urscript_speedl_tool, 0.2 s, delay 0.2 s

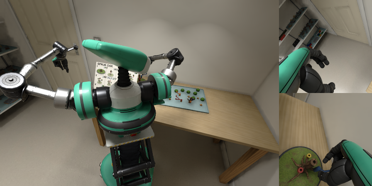R 44 718 1209, 0 100 0, -63 0 78, 11, tips 15 28 125, 15 65 126, 7 44 66, -10 42 59, -22 41 54. L -541 504 872, 0 100 0, 74 0 -67, 45, tips 15 -16 124, 24 -76 125, 6 -77 125, -10 -40 66, -21 -39 59. Base. Camera 835, 2 63 77, 100 -3 0

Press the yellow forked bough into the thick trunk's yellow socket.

speedl(in_tool([0.000, 0.001, -0.004, 0.00, 0.00, 0.00]), a=5) # right
rq_move(224) # right
set_thumb([0.000, 0.000, 0.000]) # right
set_index([0.000, 0.000, 0.000]) # right
set_middle([-0.001, -0.001, 0.007]) # right
set_ring([0.001, 0.001, 0.008]) # right
set_little([-0.002, 0.001, 0.006]) # right
speedl(in_tool([0.000, 0.000, 0.000, 0.00, 0.00, 0.00]), a=5) # left
rq_move(134) # left
set_thumb([0.000, 0.000, 0.000]) # left
set_index([0.000, 0.000, 0.000]) # left
set_middle([0.000, 0.000, 0.000]) # left
set_ring([0.000, 0.000, 0.000]) # left
set_little([0.000, 0.000, 0.000]) # left
set_base([0.000, 0.000, 0.00])
